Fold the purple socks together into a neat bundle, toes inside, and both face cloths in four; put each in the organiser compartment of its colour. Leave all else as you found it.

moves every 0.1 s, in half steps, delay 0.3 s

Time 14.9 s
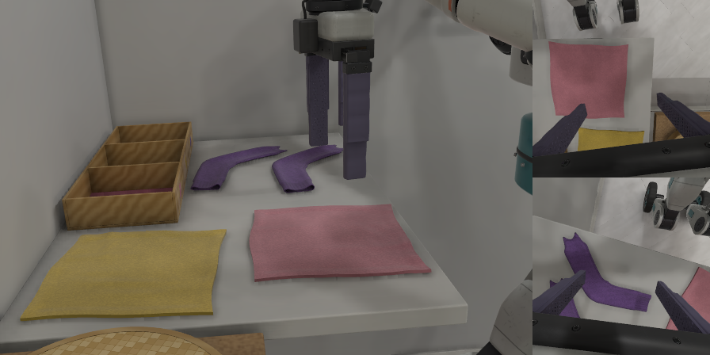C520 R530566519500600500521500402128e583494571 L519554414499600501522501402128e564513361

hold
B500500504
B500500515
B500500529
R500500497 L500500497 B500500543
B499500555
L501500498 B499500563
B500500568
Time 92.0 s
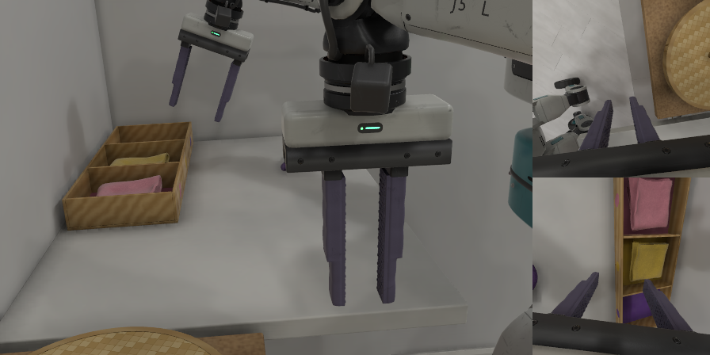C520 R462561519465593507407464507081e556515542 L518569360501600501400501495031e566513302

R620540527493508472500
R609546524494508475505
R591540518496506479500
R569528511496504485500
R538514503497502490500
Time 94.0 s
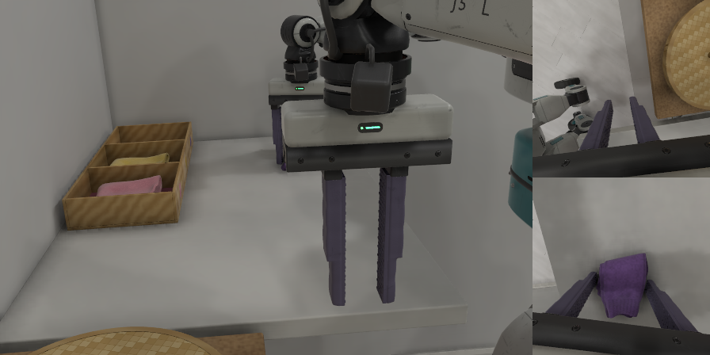C520 R515593531500600500402500519079e585525558 L518569360501600500400501495031e566513302

R500500500500500500490
hold
hold
R500500500500500500497
hold
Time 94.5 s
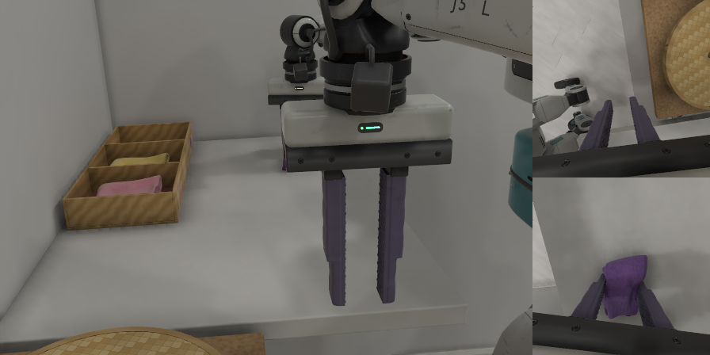C520 R515593531500600500402500519049e585525557 L518569360501600500400501495031e566513302

hold
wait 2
R498474499
R497444498500500500504
R493426500
R489420502e485482496 Le500502500
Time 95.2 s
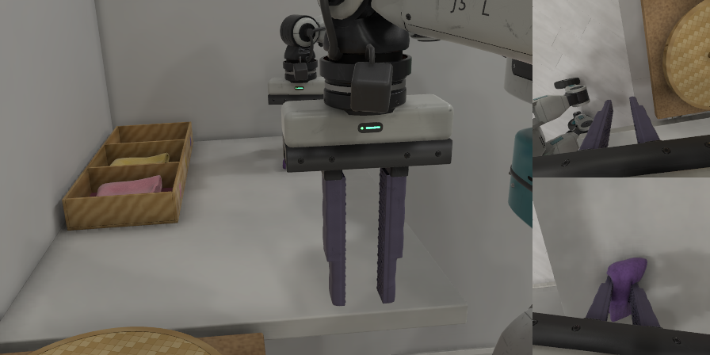C520 R515593531500600500402500519027e585525557 L518569360501600500400501495031e566513302

R486428502
R486444505500500500504
R492470504500500500497
hold
R499500502500500500496
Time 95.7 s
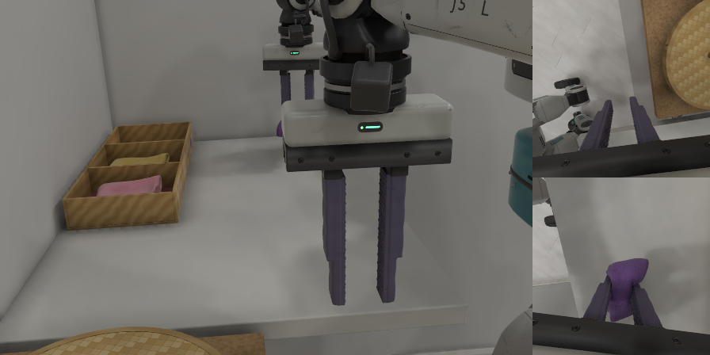C520 R513576531500600500402500519031e582521557 L518569360501600500400501495031e566514302

hold
hold
hold
R471500508502514507500
R440500517506530515500
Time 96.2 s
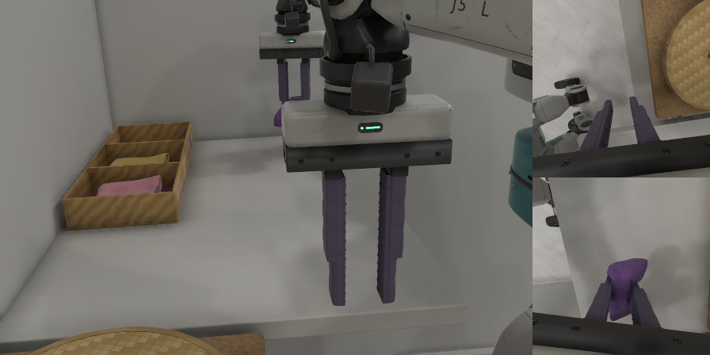C520 R512570532500600500402500519028e580521556 L518569360501600500400501495031e566514302

R414498525506542522500
R393496533506550529500
R384496535503554532500
R381496536502556534500e464492481
R381498539500556537500
